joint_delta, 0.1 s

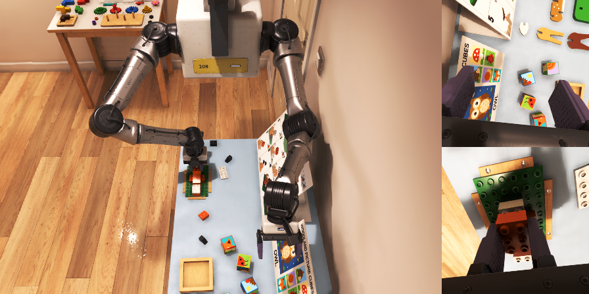R joints 76 29 -124 122 55 -64 -75, 318 -108 75, 0 0 -100, -1 100 0, 30. L joints 68 9 -40 50 28 -74 23, 794 162 307, 57 0 -82, 0 -100 0, 94. Torso joints 396. Base. Camera 1211 20 1285, -64 -2 -77, 0 100 -2

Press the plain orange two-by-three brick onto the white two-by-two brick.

R501501500500501501498471 B500500500
